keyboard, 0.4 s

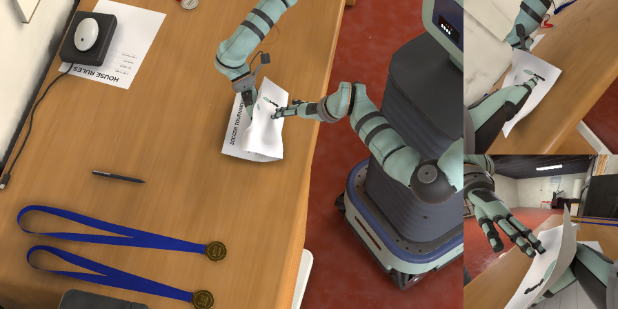R 22 1489 939, 69 71 -16, -21 -1 -98, 51, tips 13 -4 105, 13 83 105, 5 36 62. L 104 1466 909, 0 100 0, 95 0 -32, 26, tips 47 -87 63, 23 -122 80, 4 -129 85. Camera 2253, -5 87 49, 100 6 0

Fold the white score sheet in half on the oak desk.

L> a4 f3 w1
